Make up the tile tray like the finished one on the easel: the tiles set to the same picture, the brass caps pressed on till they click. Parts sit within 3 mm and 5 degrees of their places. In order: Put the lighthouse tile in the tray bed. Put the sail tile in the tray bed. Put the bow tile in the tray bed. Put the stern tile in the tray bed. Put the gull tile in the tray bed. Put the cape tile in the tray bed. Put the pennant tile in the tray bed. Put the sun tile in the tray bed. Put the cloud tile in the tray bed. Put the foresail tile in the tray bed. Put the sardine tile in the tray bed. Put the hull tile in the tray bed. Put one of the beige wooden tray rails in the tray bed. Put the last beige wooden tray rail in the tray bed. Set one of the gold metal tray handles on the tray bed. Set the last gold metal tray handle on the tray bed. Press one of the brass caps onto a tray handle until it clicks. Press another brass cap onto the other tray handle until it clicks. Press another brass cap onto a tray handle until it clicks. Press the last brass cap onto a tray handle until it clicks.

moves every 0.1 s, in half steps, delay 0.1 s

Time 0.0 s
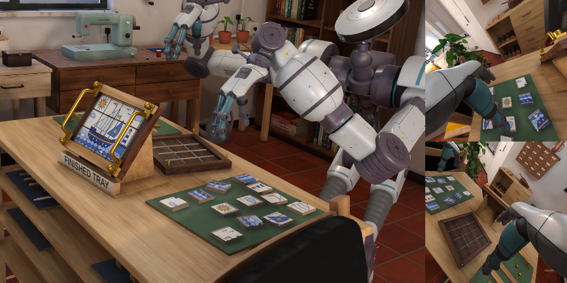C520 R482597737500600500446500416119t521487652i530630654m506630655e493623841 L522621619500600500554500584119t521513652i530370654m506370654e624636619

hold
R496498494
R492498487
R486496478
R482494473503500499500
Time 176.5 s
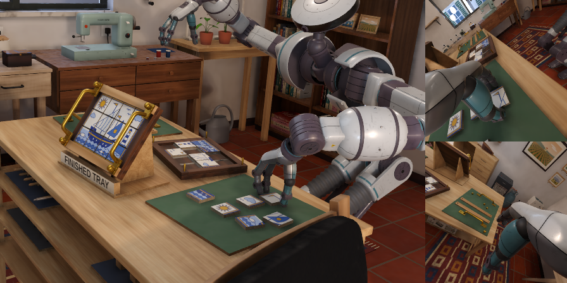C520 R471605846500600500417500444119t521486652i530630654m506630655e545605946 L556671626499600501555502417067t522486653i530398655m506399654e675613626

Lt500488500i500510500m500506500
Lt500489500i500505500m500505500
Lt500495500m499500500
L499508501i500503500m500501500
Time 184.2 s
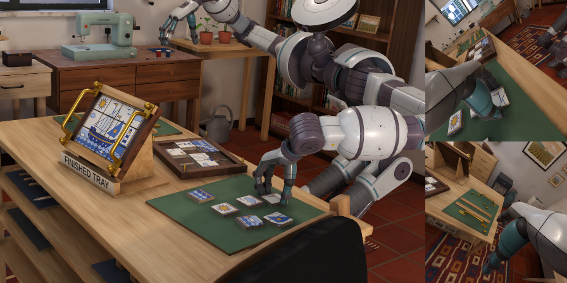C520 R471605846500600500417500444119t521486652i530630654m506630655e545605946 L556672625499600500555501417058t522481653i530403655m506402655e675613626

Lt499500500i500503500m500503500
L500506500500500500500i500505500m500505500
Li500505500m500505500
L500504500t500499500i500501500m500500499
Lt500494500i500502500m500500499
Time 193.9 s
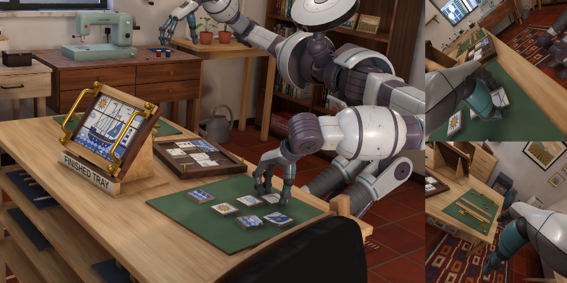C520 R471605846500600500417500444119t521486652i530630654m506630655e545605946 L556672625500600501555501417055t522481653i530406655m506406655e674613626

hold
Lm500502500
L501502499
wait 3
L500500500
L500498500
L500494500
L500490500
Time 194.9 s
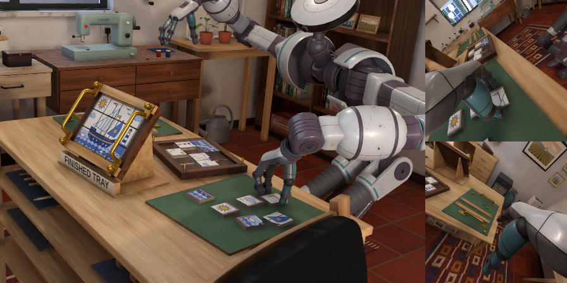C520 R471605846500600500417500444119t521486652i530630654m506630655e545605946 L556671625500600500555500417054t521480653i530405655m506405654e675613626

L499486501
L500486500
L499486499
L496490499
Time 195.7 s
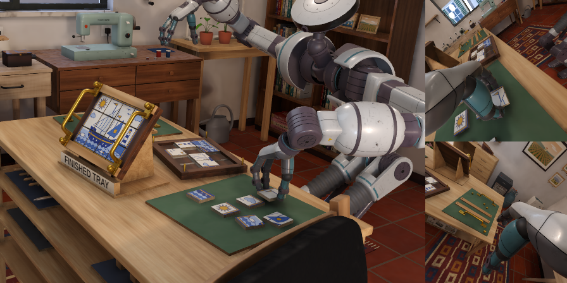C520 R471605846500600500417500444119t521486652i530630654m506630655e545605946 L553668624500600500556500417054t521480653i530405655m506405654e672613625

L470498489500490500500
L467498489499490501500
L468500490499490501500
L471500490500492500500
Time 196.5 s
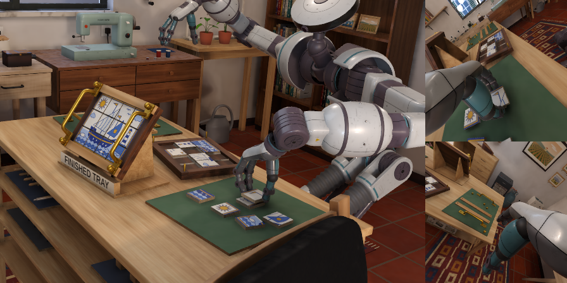C520 R471605846500600500417500444119t521486652i530630654m506630655e545605946 L542668620500600500564500423054t521480653i530405655m506405654e664612623

L497504500
L500506500
L500504500
hold
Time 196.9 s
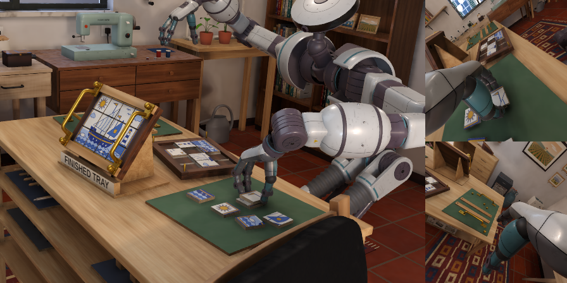C520 R471605846500600500417500444119t521486652i530630654m506630655e545605946 L541669620500600500564500423054t521480653i530405655m506405654e663613623

hold
Lt501496500
Lt500499500i500501500m500501500
L500500500t500501500i500499500m500499500
hold
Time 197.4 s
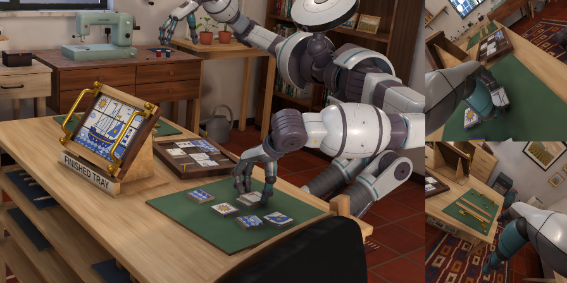C520 R471605846500600500417500444119t521486652i530630654m506630655e545605946 L541669620500600500564500423056t522481653i530405655m506404654e663613623

Lt500501500i500499500m500498500
Lt500501500i500499500
Lt500501500i500498500
hold
L500502500
Li500499500m500499500
hold
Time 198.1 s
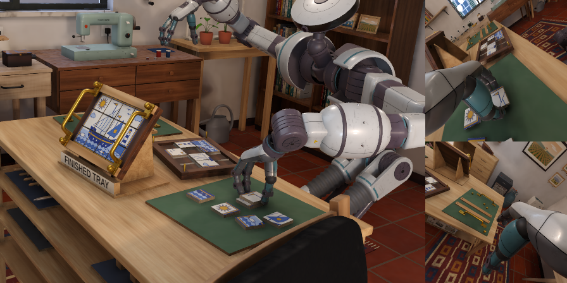C520 R471605846500600500417500444119t521486652i530630654m506630655e545605946 L541669620500600500564500423059t521482653i530403655m506403654e663613623

hold
Lt500496500i500504500m500504500
L500502500t500495500i500505500m500505500
Lt500495500i500505500m500505500
Lt500499500i500501500m501500500
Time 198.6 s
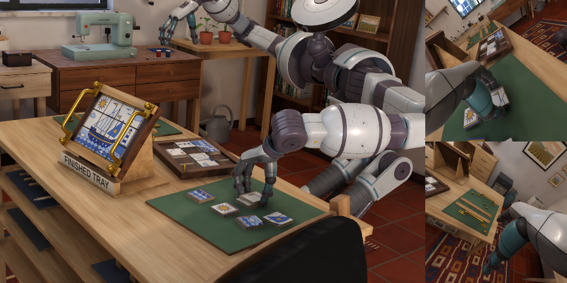C520 R471605846500600500417500444119t521486652i530630654m506630655e545605946 L541669620500600500564500423055t522480653i530405655m506405655e663613623

Lt500495500i500502500m500501500
L501502499t500494499i500503499
Lt500493499m500502499
Li500504499m500503499
Li500504500
hold
L500500500
L500498500
L500494500
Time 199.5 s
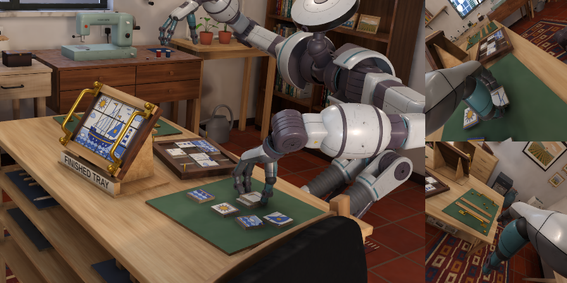C520 R471605846500600500417500444119t521486652i530630654m506630655e545605946 L542669620500600500564500423054t521479653i530405655m506404654e663613623

L499490501
L499486501
L499480501500498500500
L496478502
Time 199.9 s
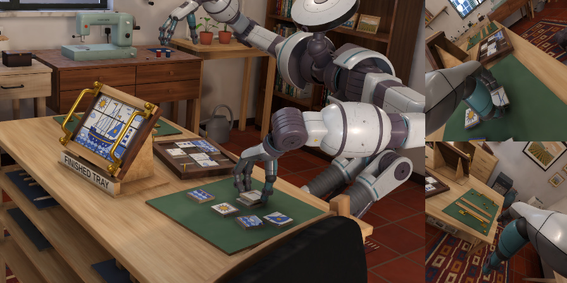C520 R471605846500600500417500444119t521486652i530630654m506630655e545605946 L541667620500600500564500423054t521479653i530405655m506404654e663612623

L493480507
L489486515500498500500
L486492522500494500500e499492499
L482496526500490500500
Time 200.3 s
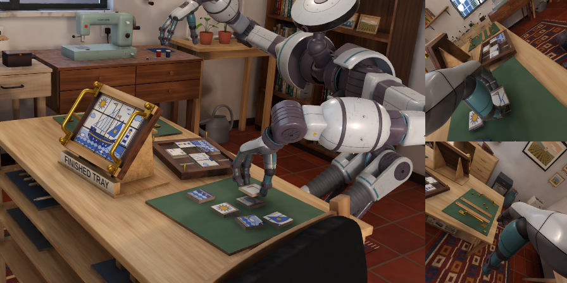C520 R471605846500600500417500444119t521486652i530630654m506630655e545605946 L540663622500600500566500425054t521479653i530405655m506404654e662612623

L475496534501484501500
L471500538501478501500
L464498543500472500500
L461498546500470500500
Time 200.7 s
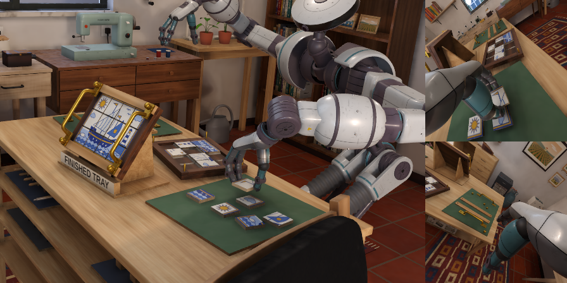C520 R471605846500600500417500444119t521486652i530630654m506630655e545605946 L535663628500600500574501432054t521479653i530405655m506405654e662611623

L460498553499468501500
L460498556500466503500
L458498556500466503500
L456500555500466503500e477490496
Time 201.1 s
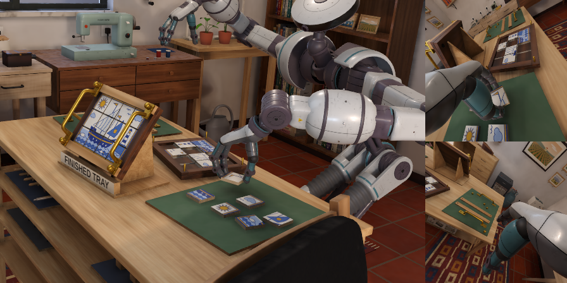C520 R471605846500600500417500444119t521486652i530630654m506630655e545605946 L525663640500600500589500455054t521479653i530405655m506405654e659611622

L456502555499466501500e473488494
L456500555499466501500e464490495
L456498552499466501500
L454496550500466503500
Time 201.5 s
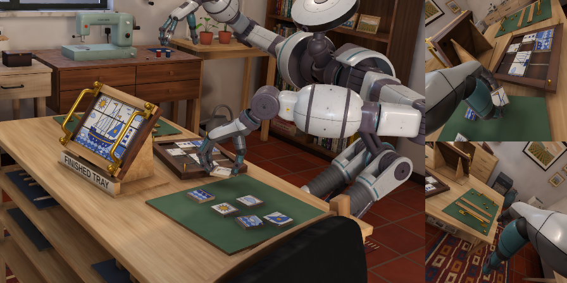C520 R471605846500600500417500444119t521486652i530630654m506630655e545605946 L516663652500600500598500478054t521479653i530405655m506405654e651609621

L455500553499466501500
L455502556500466500500
L453502555500466500500
L455502553499466501500e426484501
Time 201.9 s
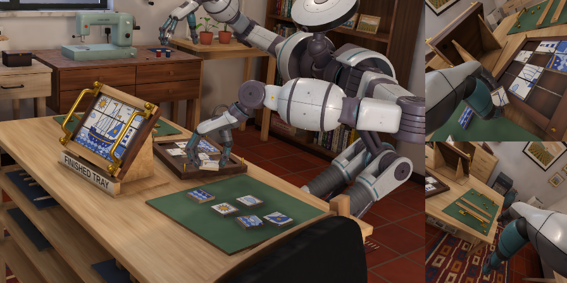C520 R471605846500600501417500444119t521486652i530630654m506630655e545605946 L506663663500600500600500504054t521479653i530405655m506405654e637607621

L457500553499466501500
L459498555499466501500
L461498549499470501500
L464498543497472500500
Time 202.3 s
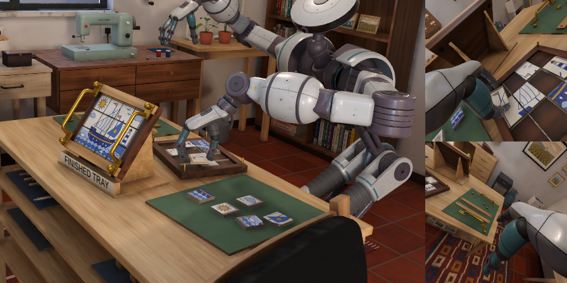C520 R471605846500600501417500444119t521486652i530630654m506630655e545605946 L498663673500600500597500526054t521479653i530405655m506405654e624605622

L469498537499478499500
L471500533500484500500e440488516
L474500525500488500500
L480500522500492500500
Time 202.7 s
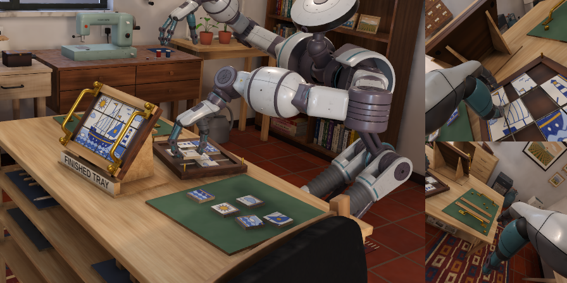C520 R471605846500600501417500444119t521486652i530630654m506630655e545605946 L491663681500600500591500542054t521479653i530405655m506405654e610603624

L487508515
L489506509499498501500
L493508505
L499508501
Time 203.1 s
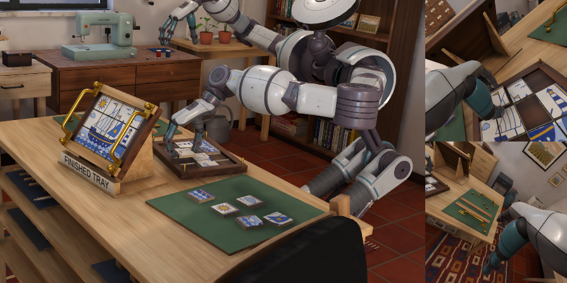C520 R471605846500600500417500444119t521486652i530630654m506630655e545604946 L487664685500600500589501546054t521479653i530405655m506405654e603603626

L500508500
L500506500
hold
hold
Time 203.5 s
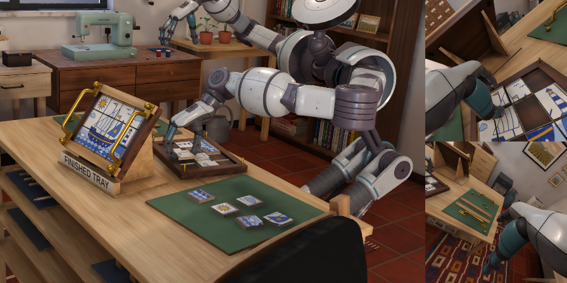C520 R471605846500600500417500444119t521486652i530630654m506630655e545604946 L487666685499600499589501546054t521479653i530405655m506405654e603604626

hold
Lt501494500
hold
L500500500
hold
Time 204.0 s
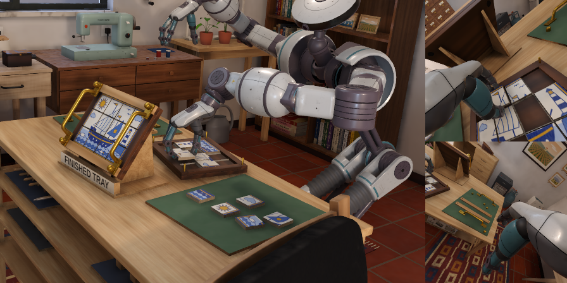C520 R471605846500600500417500444119t521486652i530630654m506630655e545604946 L487666685499600499589501546054t522479653i530405655m506405654e603604626

hold
L500500500503500497500
L499500501504500496500
hold
L499502499
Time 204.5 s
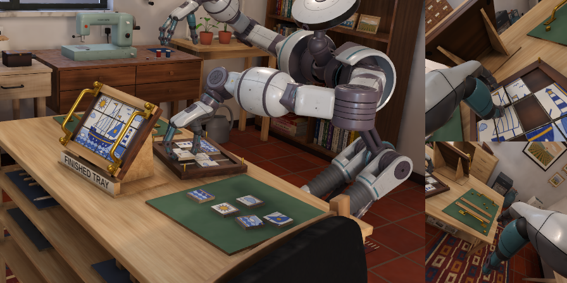C520 R471605846500600500417500444119t521486652i530630654m506630655e545604946 L487666685501600501589498546054t522479653i530405655m506405654e603604626

L500502500
L500504500
hold
L500502500
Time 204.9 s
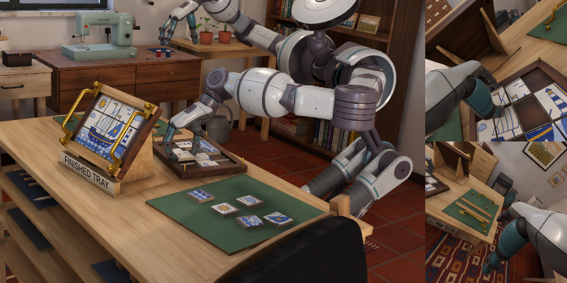C520 R471605846500600500417500444119t521486652i530630654m506630655e545604946 L487667685501600501589498546054t522479653i530405655m506405654e603604626

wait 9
L501500499
L501500499500502500500
hold
hold
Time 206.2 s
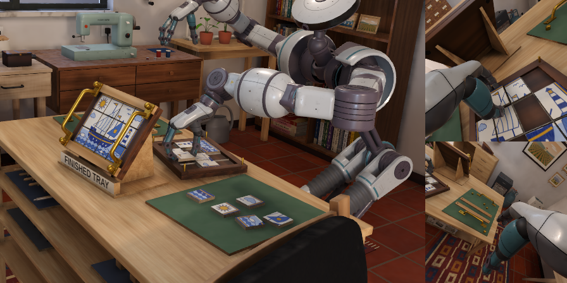C520 R471605846500600500417500444119t521486652i530630654m506630655e545604946 L487667685501600501589498545054t522479653i530405655m506405654e603604626

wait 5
Lt500495499i500503500m500502500
Lt500498500i500501500m500501500
Lt500501500i500499500m500499500
hold
